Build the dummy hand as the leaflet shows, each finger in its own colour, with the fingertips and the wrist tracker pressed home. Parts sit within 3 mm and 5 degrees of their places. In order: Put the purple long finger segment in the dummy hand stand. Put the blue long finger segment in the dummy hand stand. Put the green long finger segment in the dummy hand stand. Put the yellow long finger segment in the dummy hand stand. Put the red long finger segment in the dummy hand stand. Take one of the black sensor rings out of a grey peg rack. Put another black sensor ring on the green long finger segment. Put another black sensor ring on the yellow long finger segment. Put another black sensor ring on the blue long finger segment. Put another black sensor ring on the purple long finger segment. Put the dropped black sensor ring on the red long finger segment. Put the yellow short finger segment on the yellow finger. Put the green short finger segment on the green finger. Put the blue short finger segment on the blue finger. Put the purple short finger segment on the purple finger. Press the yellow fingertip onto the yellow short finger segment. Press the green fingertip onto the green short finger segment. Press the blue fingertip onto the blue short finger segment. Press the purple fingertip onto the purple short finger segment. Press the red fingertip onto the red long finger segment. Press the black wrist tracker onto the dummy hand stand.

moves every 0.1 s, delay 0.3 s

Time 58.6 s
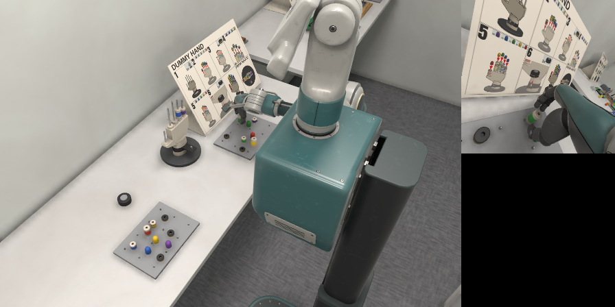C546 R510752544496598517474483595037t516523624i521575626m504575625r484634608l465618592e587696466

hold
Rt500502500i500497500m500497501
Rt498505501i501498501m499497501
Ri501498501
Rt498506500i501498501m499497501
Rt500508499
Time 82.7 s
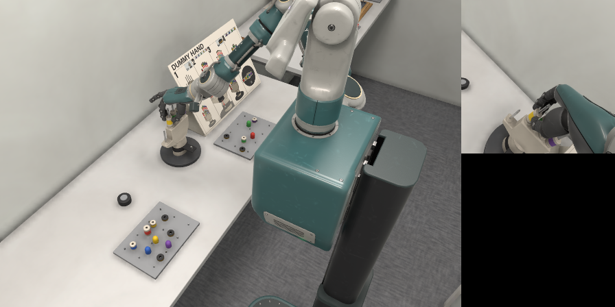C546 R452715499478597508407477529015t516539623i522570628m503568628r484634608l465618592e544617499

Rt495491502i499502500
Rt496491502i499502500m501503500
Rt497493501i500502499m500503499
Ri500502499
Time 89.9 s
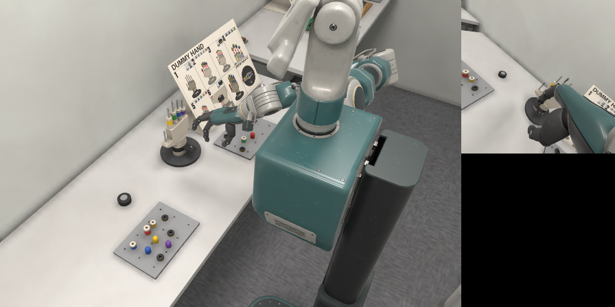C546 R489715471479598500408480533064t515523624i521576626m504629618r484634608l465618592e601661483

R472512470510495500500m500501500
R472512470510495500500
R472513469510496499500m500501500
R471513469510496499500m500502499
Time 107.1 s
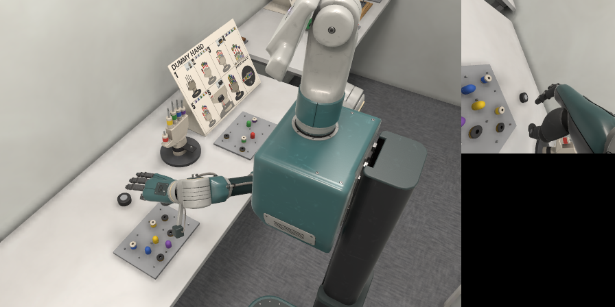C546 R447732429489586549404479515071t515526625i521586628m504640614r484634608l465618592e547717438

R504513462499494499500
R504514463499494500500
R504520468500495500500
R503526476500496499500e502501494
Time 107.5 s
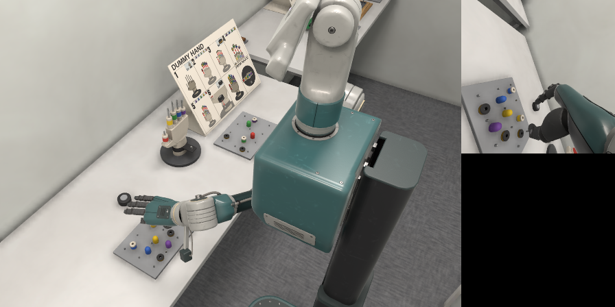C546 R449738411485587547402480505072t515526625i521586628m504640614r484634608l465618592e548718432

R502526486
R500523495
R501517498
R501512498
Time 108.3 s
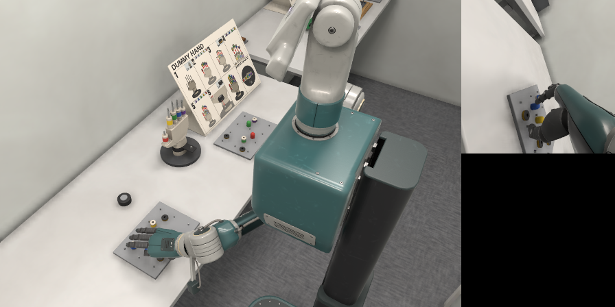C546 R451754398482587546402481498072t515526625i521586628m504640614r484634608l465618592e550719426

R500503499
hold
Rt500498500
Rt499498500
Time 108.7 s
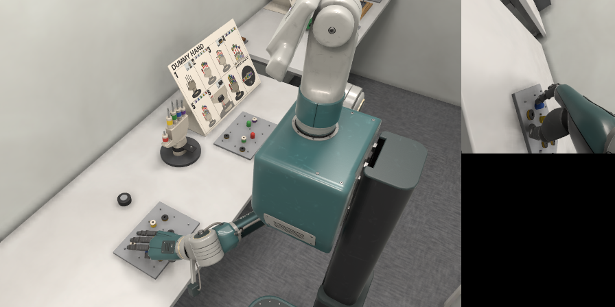C546 R450757398482587545402481498072t515526625i521586628m504640614r484634608l465618592e550719426

Rt498498500
Rt498499500
Rt499499500
R500501500t502499500
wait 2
Rt502500500
Rt501500500
Rt505492501i500499500
Rt504495500
Rt503495500
Rt501497500
Rt499498500
Rt497498500
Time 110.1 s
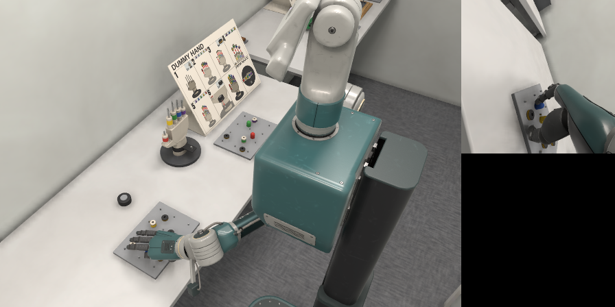C546 R450757398482587545402481498075t514522624i521585628m504640614r484634608l465618592e550719426

Rt497498500
Rt497498500
Rt498498500
Rt499498500
Rt502498500
Rt503498500
hold
R501499499t503498500
R500498499t503497500
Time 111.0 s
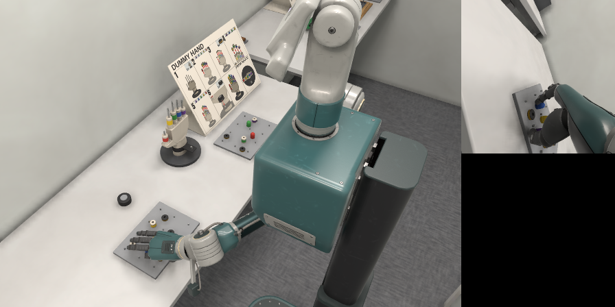C546 R450757398482587545402481498078t511519624i521585628m504640614r484634608l465618592e550719426

R500497499t502497500
R500496499t500497500
hold
hold
hold
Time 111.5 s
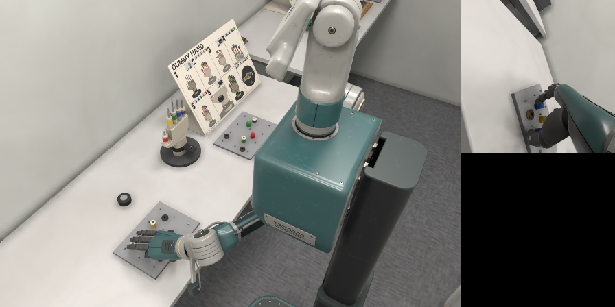C546 R450757398482587545402481499080t514517623i521585628m504640614r484634608l465618592e550719426

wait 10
Rt502498500i500502499
Rt502510500i500501500
Rt501510500i500500499
Rt500510500i500498500
Rt500510499
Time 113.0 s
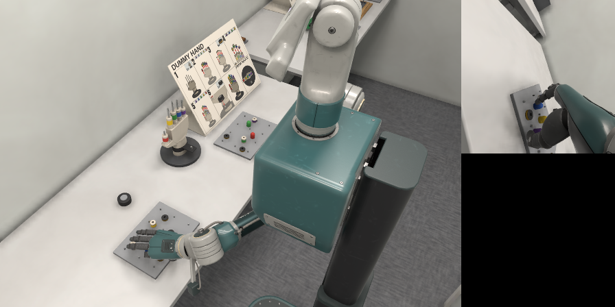C546 R450756398482587545402481499084t514514624i521585628m504640614r484634608l465618592e550719426

Rt501510499i500497500
Ri500498500
Rt501506499
Rt501504499i500499500
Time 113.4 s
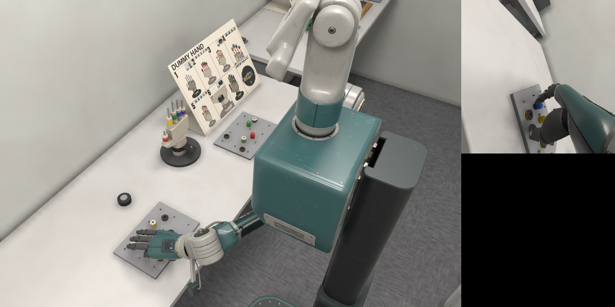C546 R450756398482587545402481499072t515525623i521584627m504640614r484634608l465618592e550719426

hold
Rt500501500
Rt500499501
hold
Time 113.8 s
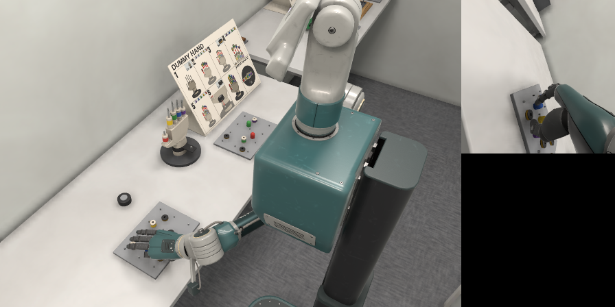C546 R450756398482587545402481499061t516535622i521582627m504640614r484634608l465618592e550719426

R501500499
R501501500t499499501
R502503500
R502504500
R501503499
R499502499
hold
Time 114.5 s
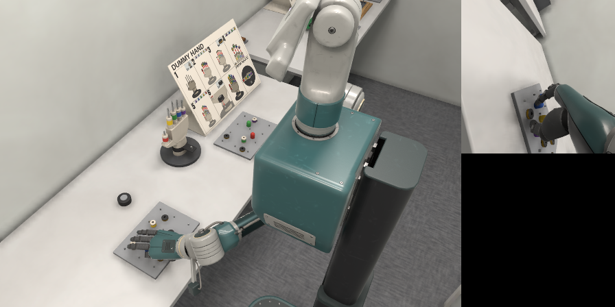C546 R451756399482587545402481499062t515533623i521582627m504640614r484634608l465618592e551719426

R500501499t500499500
Rt499498500
Rt499497500
Rt499499500i500501500
Rt500501500i501496500
Rt501505499i501498500
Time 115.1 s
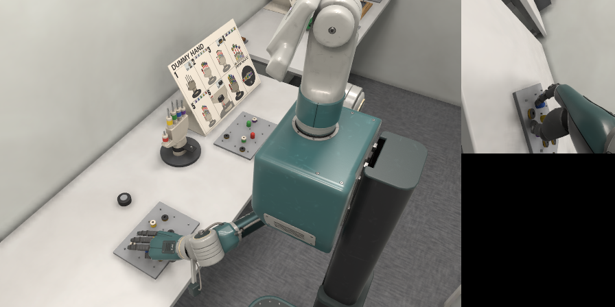C546 R451757399482587545402481498063t513532623i521582627m504640614r484634608l465618592e551719426

Rt501506499
Ri501498500
Rt502502500
hold
Ri500498500
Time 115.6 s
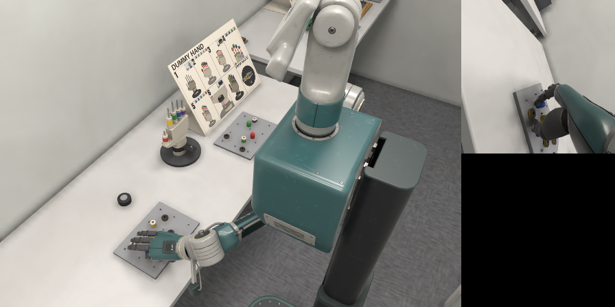C546 R451758399482587545402481499057t514537622i522579627m504640614r484634608l465618592e551719426

Rt501500500
hold
Ri500498500
hold
hold
Ri500498500
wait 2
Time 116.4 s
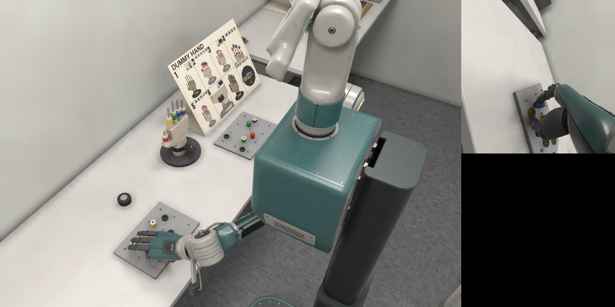C546 R451758399482587545402481499054t516538623i523576627m504640614r484634608l465618592e551719426

Ri500498500
hold
hold
Ri500498500
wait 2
Rt499502500i499498500
Rt500503499
hold
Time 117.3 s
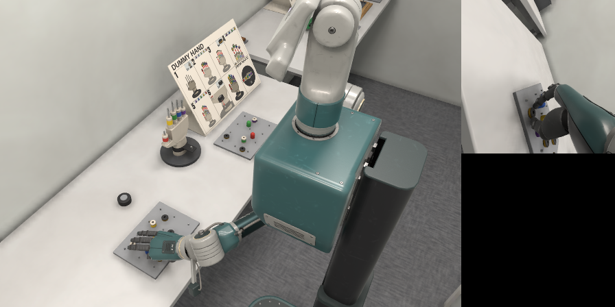C546 R451758399482587545402481499052t516538623i523571628m504640614r484634608l465618592e551719426

Rt500504499
hold
hold
R500499499t500502500
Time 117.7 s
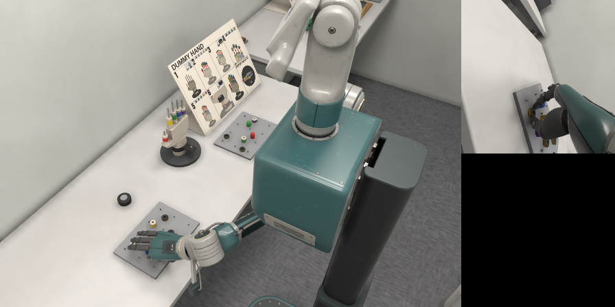C546 R451758399482587545402481499051t516539622i522571628m504640614r484634608l465618592e551719426

R500497499
R500495498
R501494498
R501493498
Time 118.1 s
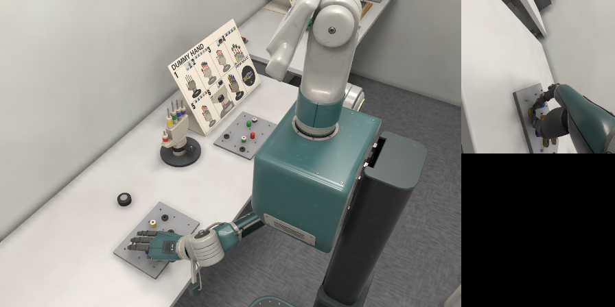C546 R451758399482587545402481499050t515540622i522571628m504640614r484634608l465618592e551719426

R501493499
R501493499e498500504
R501494499
R500496499
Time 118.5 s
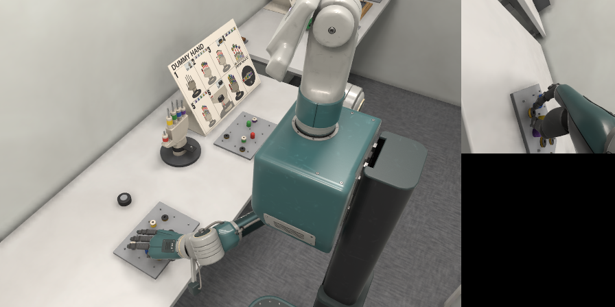C546 R451756398482587545402481499050t515540623i522571628m504640614r484634608l465618592e551719426

R499497499
hold
hold
hold
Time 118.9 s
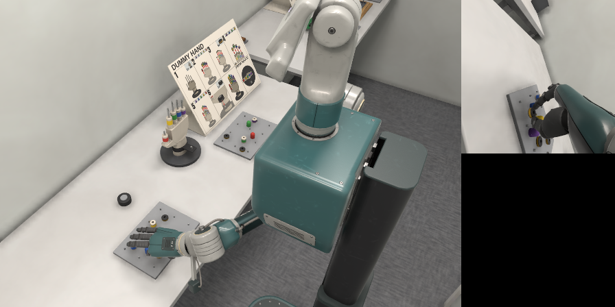C546 R451753398482587545402481498050t515540623i522571628m504640614r484634608l465618592e550719427

R501497500
R501493500
R501487501
R500481503
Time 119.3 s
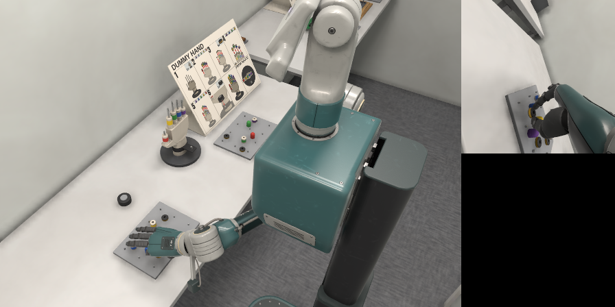C546 R451752398482587545402481498050t515540623i522571628m504640614r484634608l465618592e550719427

R499476509500502501500
R499473516500503500500
R499475524500505500500
R498479531500506500500
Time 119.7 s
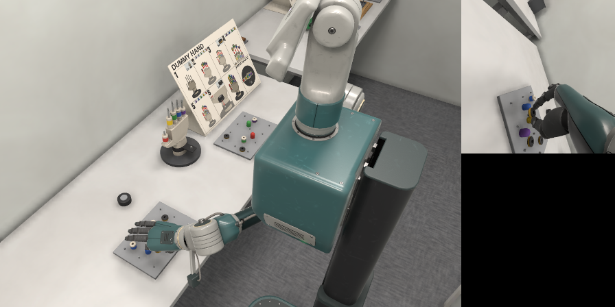C546 R451747399482587545402481499050t515540623i522571628m504640614r484634608l465618592e550719427

R499483535500506500500e498497516
R499485537501507500500
R499486537501507500500
R499485536500507500500
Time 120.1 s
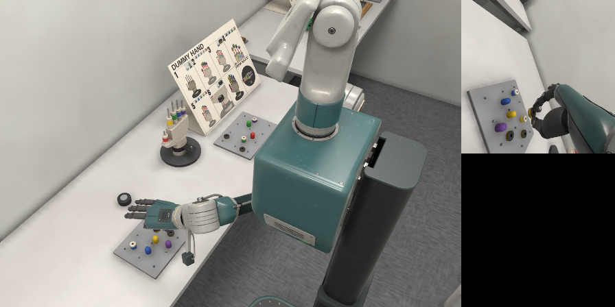C546 R450736411485588546402480506050t515540623i522571628m504640614r484634608l465618592e549719430

R499485537500507500500
R498486537501507500500e496494517
R498486537501507500500
R499486537500507501500
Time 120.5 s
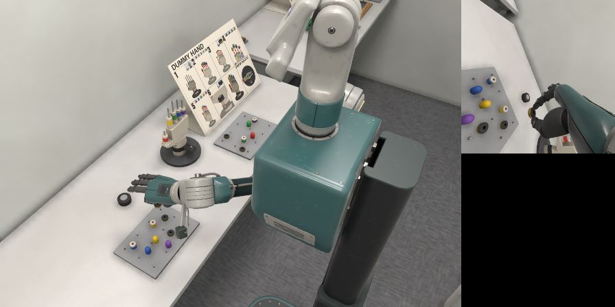C546 R450730428490588547403481516050t515540623i522571628m504640614r484634608l465618592e548717437

R499486537500507501500
R499486537501507500500
R499486537501507500500
R499486537500507500500
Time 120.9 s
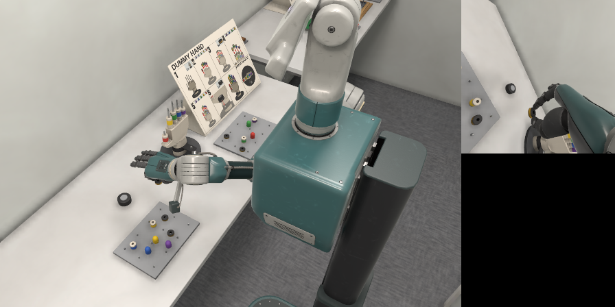C546 R449724444495588548406480526050t515540623i522571628m504640614r484634608l465618592e547715443

R500487537500507500500e495492518
R500487538500506500500
R499487538500506500500
R499488538500506501500
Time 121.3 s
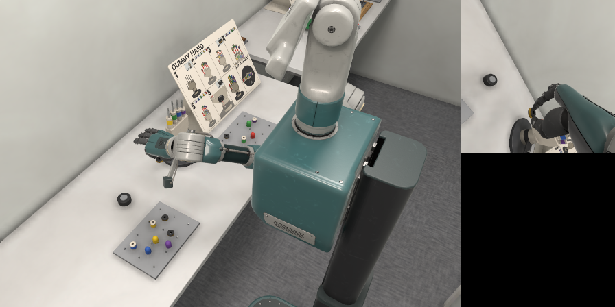C546 R448718461500588548409480536050t515540623i522571628m504640614r484634608l465618592e545713449

R499490537501504501500
R500491537501502500500
R501495533
R501500528
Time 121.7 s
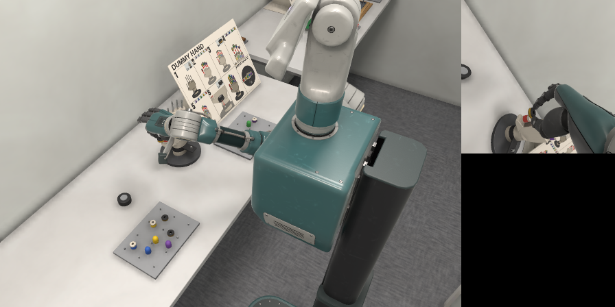C546 R448713478504588548412480543050t515540623i522571628m504640614r484634608l465618592e543709456

R501506517
R501510507
R500511500
R500509499
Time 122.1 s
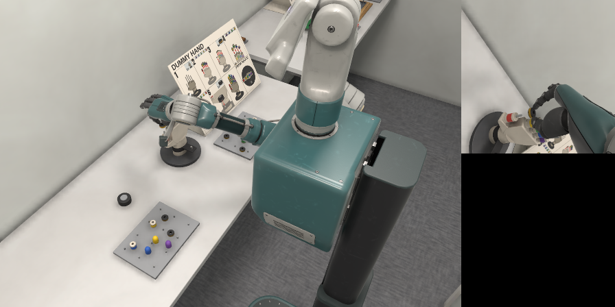C546 R448712490504588548413480544050t515540623i522571628m504640614r484634608l465618592e543706462

R500507499
R500505499
R500502498
hold
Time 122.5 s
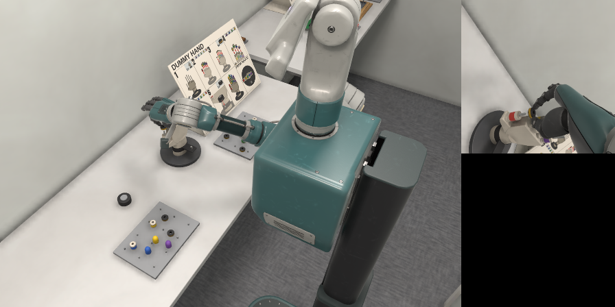C546 R448717493504588548413480544050t515540623i522571628m504640614r484634608l465618592e545706462

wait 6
R501500498
R501501498
R500503498500501501500
R500505498
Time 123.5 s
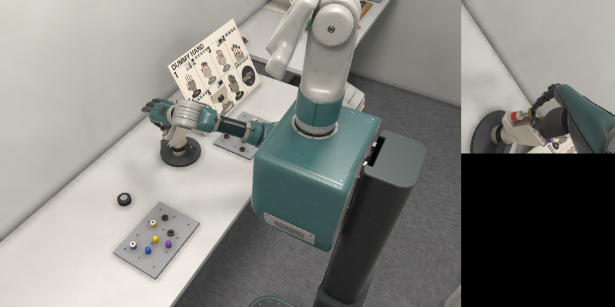C546 R448718493504587548413480544050t515540623i522571628m504640614r484634608l465618592e546706461

R500506498
R501506499
R501507500
R500506500t499501500
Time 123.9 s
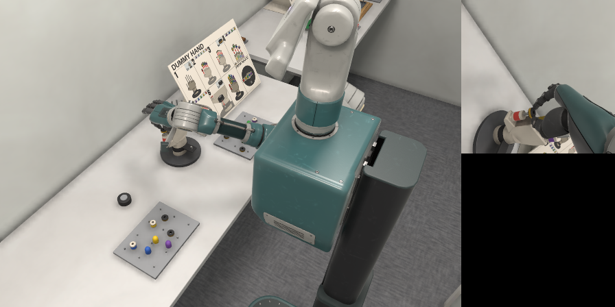C546 R448720492504588548413479545050t515540623i522571628m504640614r484634608l465618592e546707460

R500504499
R500502498
hold
hold
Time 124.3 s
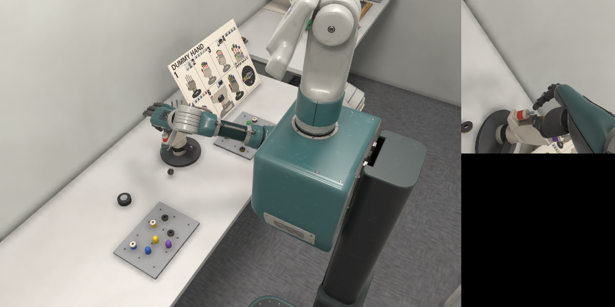C546 R448723493504588548413479545047t515542623i522569628m504640614r484634608l465618592e547708460

hold
hold
hold
hold
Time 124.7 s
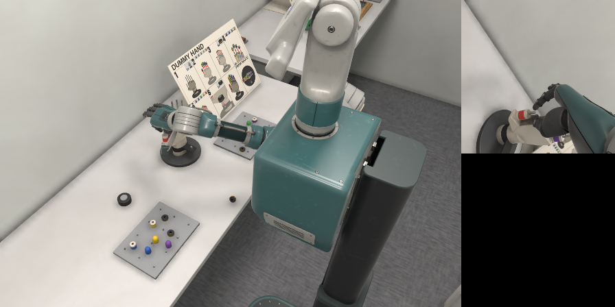C546 R448723492504588548413479545047t514542623i522569628m504640614r484634608l465618592e547708460

hold
hold
hold
hold
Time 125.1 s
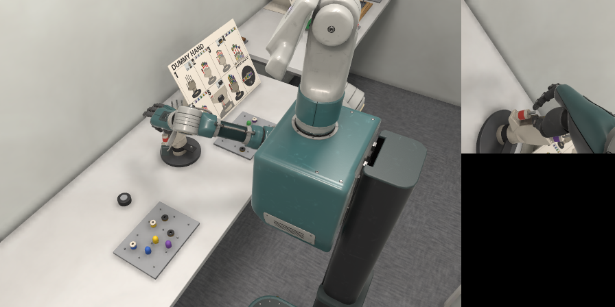C546 R448723492504588548413479545047t514542623i522569628m504640614r484634608l465618592e547708460

hold
hold
hold
hold
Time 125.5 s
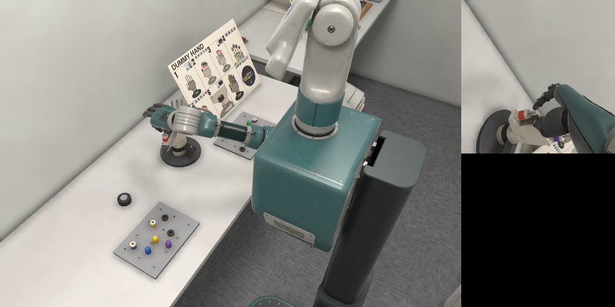C546 R448723492504588548413479545047t514542623i522569628m504640614r484634608l465618592e547708460

hold
hold
hold
hold
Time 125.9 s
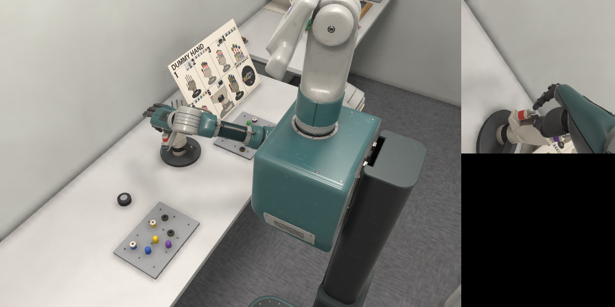C546 R448723492504588548413479545047t514542623i522569628m504640614r484634608l465618592e547708460

hold
hold
hold
hold
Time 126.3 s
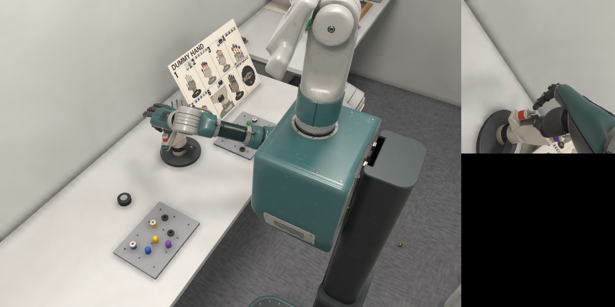C546 R448723492504588548413479545047t514542623i522569628m504640614r484634608l465618592e547708460

hold
hold
hold
hold
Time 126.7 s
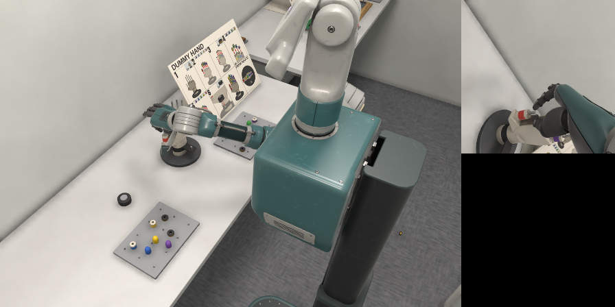C546 R448723492504588548413479545047t514542623i522569628m504640614r484634608l465618592e547708460

hold
hold
hold
hold
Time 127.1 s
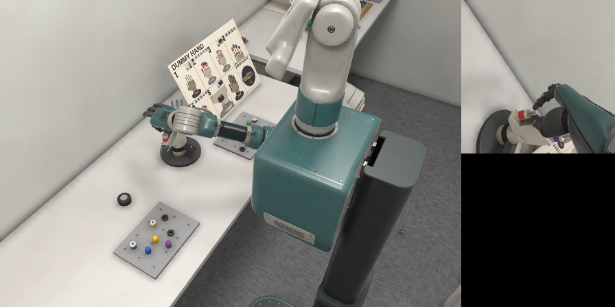C546 R448723492504588548413479545047t514542623i522569628m504640614r484634608l465618592e547708460

hold
Rt503494502i499502500
hold
Rt502494501
Rt501496501i499502500
Rt500496500
Rt500496501i500502500
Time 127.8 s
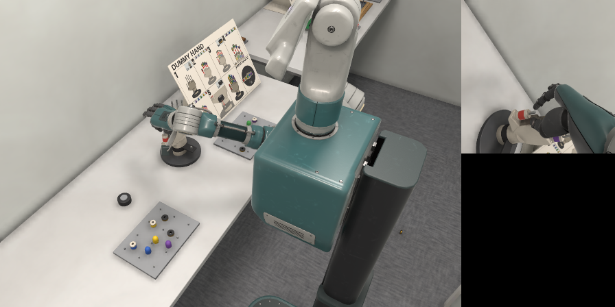C546 R448723492504588548413479545052t516538624i521571628m504640614r484634608l465618592e547708460

Rt500496500
Rt499496500i500502500
hold
Rt499496500i500502500
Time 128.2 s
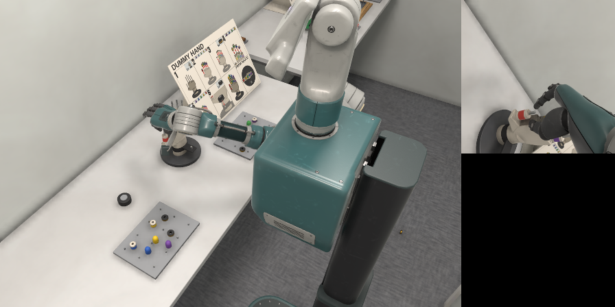C546 R448723492504588548413479545058t517533625i520573628m504640614r484634608l465618592e547708460

Rt500496500
Rt500496500i500502500
R501499498t500496500
R500496497t499496500i500502500
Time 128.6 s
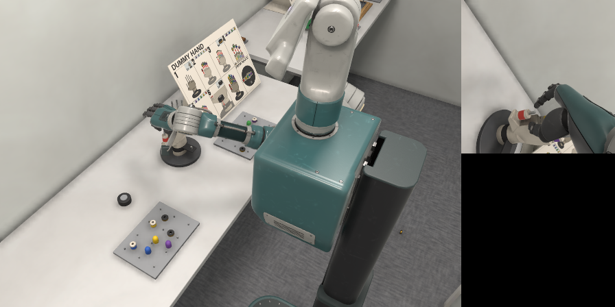C546 R448723492504588548413479545064t516528625i520575628m504640614r484634608l465618592e547708460

R499493496t499496500
R495489492t499497500i500502500
R492486487
R490483480499500500500i500502500
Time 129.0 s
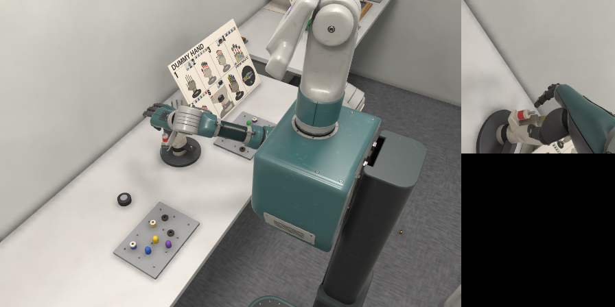C546 R448722492504588548413479545069t516524625i521577628m504640614r484634608l465618592e547708459

R490484473497501500500t500499500e482500495
R494492467493502501500t500499500i500502500
R499503463490503502500t500499500
R503511461488504502500t500499500i500502500
